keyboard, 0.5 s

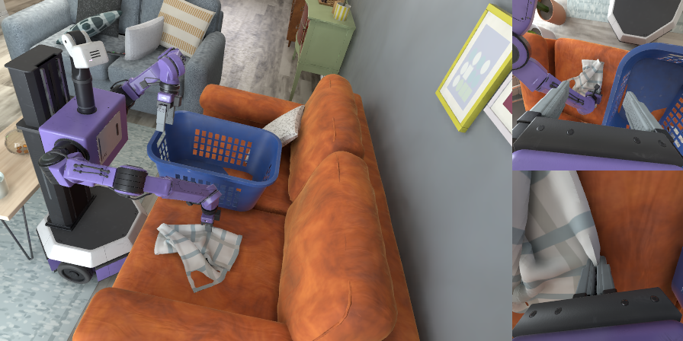R 8 1165 914, 7 100 2, 12 -3 99, 7. L -205 736 1031, -4 95 -31, 12 31 94, 94. Camera 1202, 12 65 75, 98 -18 0

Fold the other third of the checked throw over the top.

R> d3 w49 i8 q1 l2 x3
